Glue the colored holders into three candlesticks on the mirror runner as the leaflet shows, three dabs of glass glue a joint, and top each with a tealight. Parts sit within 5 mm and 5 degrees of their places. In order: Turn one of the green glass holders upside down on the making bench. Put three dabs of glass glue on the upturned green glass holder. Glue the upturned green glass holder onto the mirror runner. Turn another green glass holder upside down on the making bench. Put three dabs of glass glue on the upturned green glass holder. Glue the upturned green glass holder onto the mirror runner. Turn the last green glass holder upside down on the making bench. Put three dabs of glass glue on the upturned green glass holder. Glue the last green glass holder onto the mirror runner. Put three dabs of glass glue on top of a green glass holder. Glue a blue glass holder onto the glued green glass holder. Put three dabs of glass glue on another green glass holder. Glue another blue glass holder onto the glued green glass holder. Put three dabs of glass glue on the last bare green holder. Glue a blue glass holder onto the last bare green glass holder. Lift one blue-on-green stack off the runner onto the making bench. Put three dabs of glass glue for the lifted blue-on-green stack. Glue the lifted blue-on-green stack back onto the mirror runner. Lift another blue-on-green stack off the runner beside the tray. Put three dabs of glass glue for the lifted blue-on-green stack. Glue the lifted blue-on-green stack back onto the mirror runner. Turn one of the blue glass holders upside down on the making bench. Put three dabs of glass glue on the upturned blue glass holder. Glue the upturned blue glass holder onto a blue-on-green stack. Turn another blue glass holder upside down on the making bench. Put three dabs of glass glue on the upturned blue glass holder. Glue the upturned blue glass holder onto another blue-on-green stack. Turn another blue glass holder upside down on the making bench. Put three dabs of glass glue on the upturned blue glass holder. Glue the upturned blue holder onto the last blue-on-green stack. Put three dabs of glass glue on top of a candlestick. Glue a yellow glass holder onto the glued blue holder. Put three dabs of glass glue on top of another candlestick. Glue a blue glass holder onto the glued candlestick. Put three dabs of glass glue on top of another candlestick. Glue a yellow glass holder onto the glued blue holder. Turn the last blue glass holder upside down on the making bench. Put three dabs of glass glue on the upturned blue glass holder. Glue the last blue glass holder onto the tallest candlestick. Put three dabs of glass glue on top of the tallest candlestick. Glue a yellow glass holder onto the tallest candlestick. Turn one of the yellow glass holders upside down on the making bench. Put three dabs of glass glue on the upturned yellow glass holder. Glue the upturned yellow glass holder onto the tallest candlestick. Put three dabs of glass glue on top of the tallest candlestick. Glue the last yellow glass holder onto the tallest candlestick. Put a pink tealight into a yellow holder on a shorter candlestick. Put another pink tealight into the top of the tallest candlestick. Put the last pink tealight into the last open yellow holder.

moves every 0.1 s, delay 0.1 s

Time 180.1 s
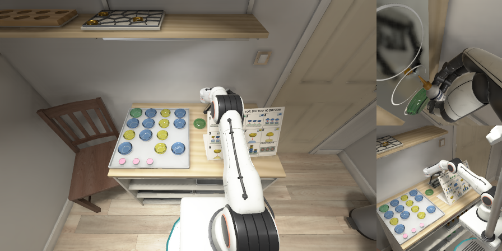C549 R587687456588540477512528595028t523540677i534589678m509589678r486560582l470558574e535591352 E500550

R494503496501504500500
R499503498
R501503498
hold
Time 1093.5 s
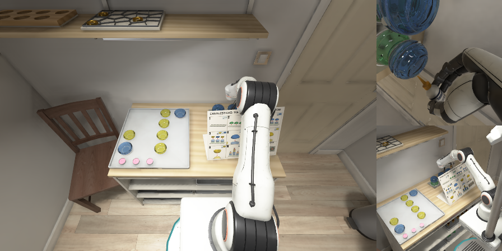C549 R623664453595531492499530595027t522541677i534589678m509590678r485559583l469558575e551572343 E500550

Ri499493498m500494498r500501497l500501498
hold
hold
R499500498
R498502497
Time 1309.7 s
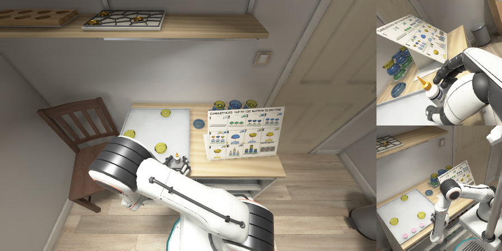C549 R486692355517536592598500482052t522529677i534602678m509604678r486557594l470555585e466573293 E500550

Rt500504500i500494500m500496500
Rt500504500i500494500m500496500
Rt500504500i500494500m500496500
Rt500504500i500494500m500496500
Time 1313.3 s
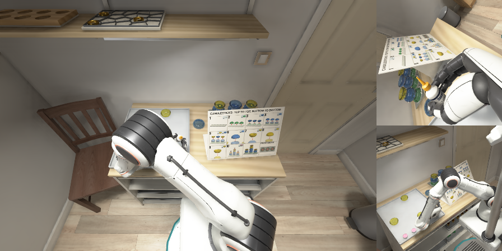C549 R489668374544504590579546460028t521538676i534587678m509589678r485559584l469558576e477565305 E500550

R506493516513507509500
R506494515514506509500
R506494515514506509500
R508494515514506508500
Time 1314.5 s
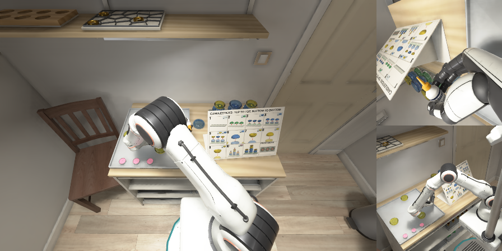C549 R500659394571474565542590490028t521538676i534587678m509589678r485559584l469558576e485566317 E500550

R509495514514504509500
R509496513514503509500
R510496513515503509500
R510496514515503509500
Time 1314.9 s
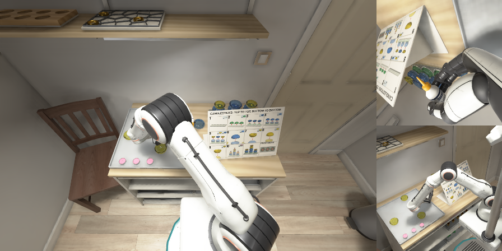C549 R504657400579471554530595508028t521538676i534587678m509589678r485559584l469558576e488566319 E500550

R510496514514503509500
R510496514514502509500
R509496514514502510500
R509495515514503510500
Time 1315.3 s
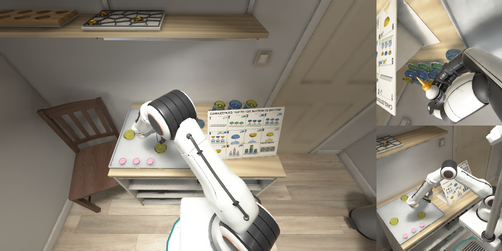C549 R508656406586471543518594529028t521538676i534587678m509589678r485559584l469558576e491565322 E500550

R509495516514503510500
R510496515514502510500
R510496514514502510500
R511496514514502510500
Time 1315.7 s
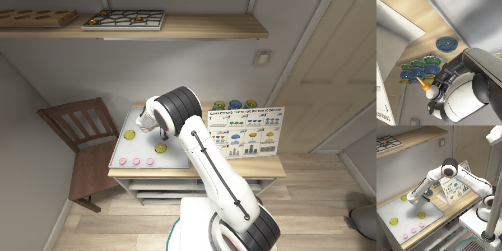C549 R512655413592476532506587548028t521538676i534587678m509589678r485559584l469558576e495564324 E500550

R512497515514502510500
R511497515514502510500
R511497516514502511500
R512496516514502511500
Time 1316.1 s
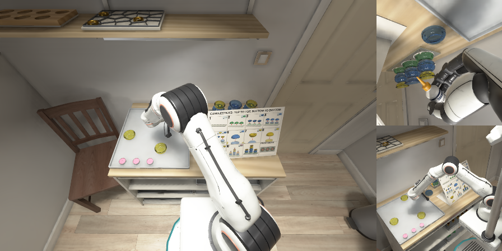C549 R517654419596485524496575566028t521538676i534587678m509589678r485559584l469558576e499563326 E500550

R513496516514502511500
R513497516513501511500
R514497517513501511500
R515496517513502512500
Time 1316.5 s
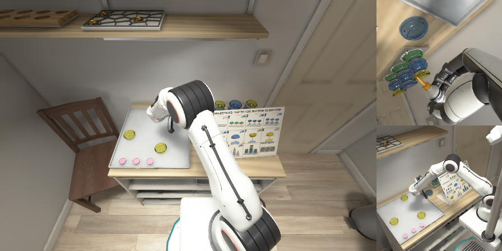C549 R522654426598497518487558580028t522538676i534587678m509589678r485559584l469558576e503561327 E500550

R516496518513502512500
R518495519513502512500
R520495519513503512500
R523495519512503513500
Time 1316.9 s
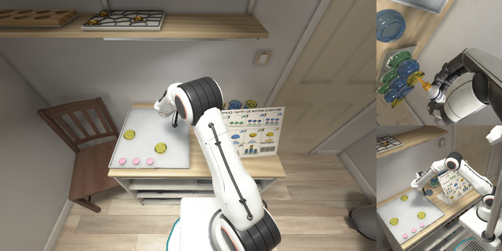C549 R529654434598511515482538591028t522538676i534587678m509589678r485559584l469558576e508560328 E500550

R526495519512503513500
R532494518511503512500
R538493518510504511500
R545492516507504509500
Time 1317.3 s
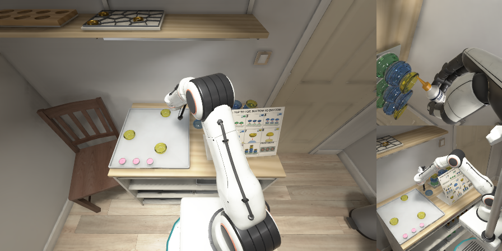C549 R540653443595527512482518597028t522538676i534587678m509589678r485559584l469558576e515558330 E500550

R550493514504504507500
R554494510501504505500
R556494506498504502500
R555493501496504499500
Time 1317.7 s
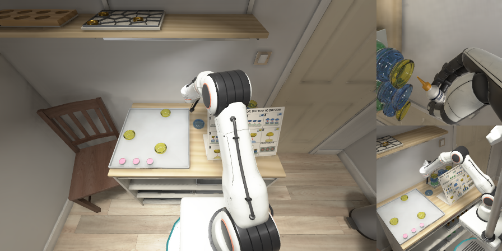C549 R561651449592537507488510599028t522538676i534587678m509589678r485559584l469557576e525557332 E500550

R555493498494504498500
R553493496492503497500
R550494495491503497500
R541499494492502497500
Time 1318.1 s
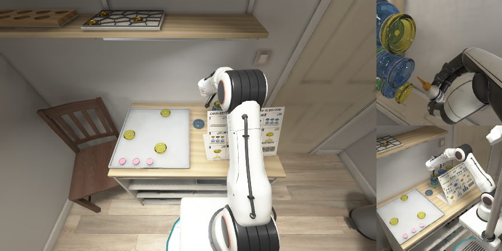C549 R584648449594535498495519598028t522538676i534587678m509589678r485559584l469557576e535556333 E500550

R531503495494501497500
R519509496496501498500
R508513498
R501516499
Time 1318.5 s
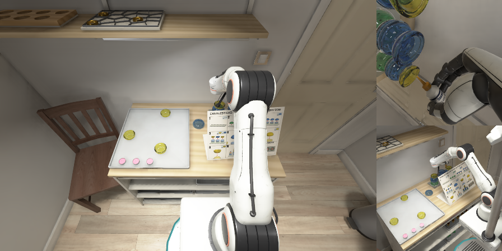C549 R599650447595532492498529596028t522538676i534587678m509589678r485559584l469557576e540558335 E500550

R498516499
R498514498
R498511498
R498507498
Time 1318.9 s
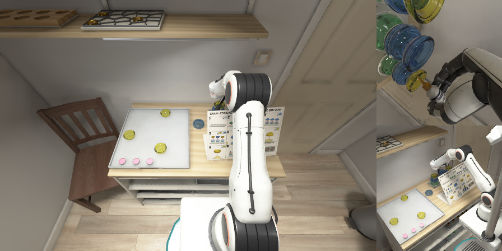C549 R599657447595531492499529596028t522538676i534587678m509589678r485559584l469557576e540562338 E500550

R498503499
hold
hold
hold
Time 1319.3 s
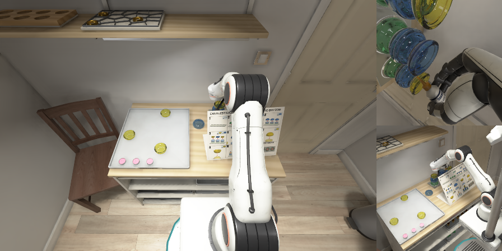C549 R598659447595531492498529596028t522538676i534587678m509589678r485559584l469557576e540563338 E500550

hold
hold
R500498498
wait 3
R500499499t501506499i499496498m499497498
Rt501510498i499494498m499495498r500500499l501501499
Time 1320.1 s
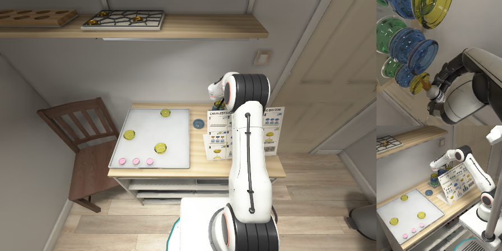C549 R598659446595531492498529596028t522538676i534587678m509589678r485559584l469557576e540562338 E500550

Rt501513498i499493498m499494498r500501497l501501498
Rl500501497
Rr500501497
Rt501512497r500501498
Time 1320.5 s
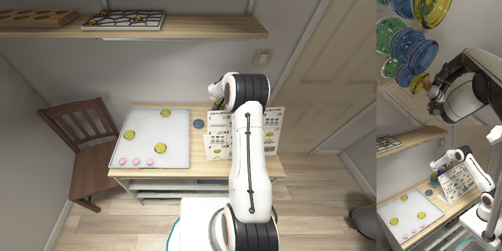C549 R598659446595531492498529596027t522539677i533587678m508588677r486560582l469559574e540562338 E500550

hold
hold
R500499498
R499500498
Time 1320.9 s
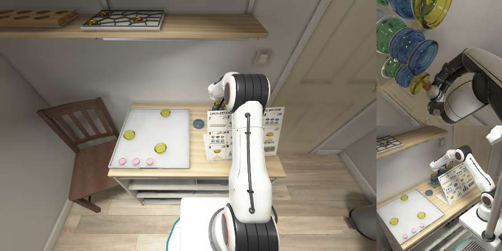C549 R598659446595531492498529596027t522539677i533587678m508588677r486561580l469559573e540562338 E500550

R499501498
R499501498
hold
R500500498
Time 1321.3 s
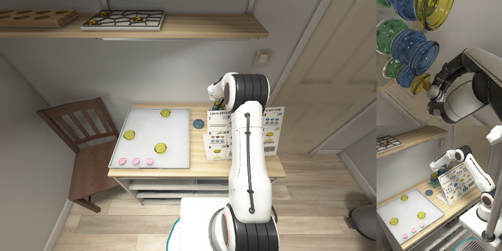C549 R597659446595531492498529596027t522539677i533587678m508588677r486561580l469559573e539562338 E500550

R500500499
hold
R500499499
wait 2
R501496499t500511497i499494498m500496498r500501499l500501499
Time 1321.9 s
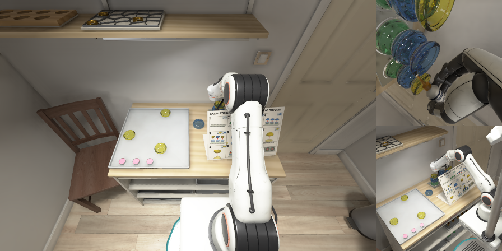C549 R597660446595531492498529596027t522539677i533587678m508588677r486561580l469559573e539563338 E500550

R502494500t499509498i499495498
R501492503t499507499i500496499m500497499
R498493506l501500500
R493496509t500507499
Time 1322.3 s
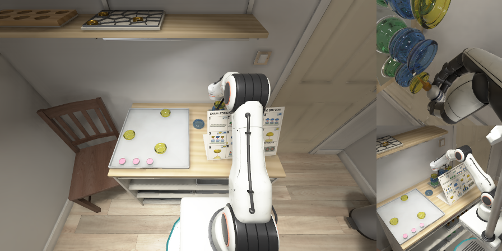C549 R598658447595531492498529596027t521538677i533586678m508588677r486562579l468560572e539562338 E500550

R489499511t500506499i499497499m500497499r500499501l501499501
R488499513
R488500513r500499502l501499502
R488500513t501506499m500498499
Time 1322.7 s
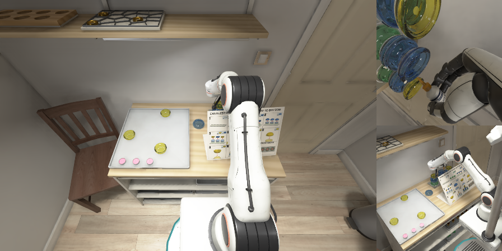C549 R594657452595531492499529596028t521538677i533586678m509588678r486561580l469559573e538565340 E500550

R488500513501499500500
R489499512t501505499r499500501l501500501
R489500512
R491500511
